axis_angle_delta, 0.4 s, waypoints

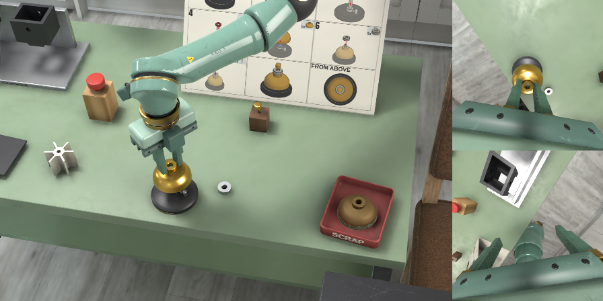R 469 -105 254, 0 0 -100, 0 -100 0, 110. L 544 438 100, 0 0 -100, -100 -8 0, 23. Base. Camera 852 1260 1114, -30 -58 -75, -85 52 -6

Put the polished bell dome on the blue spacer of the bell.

right position: 0.0 0.0 0.0
left position: -0.2 0.1 -0.6; rotation: 0.01 0.38 0.93 0.8; gripper: 1.9
base: 0.0 0.0 0.0
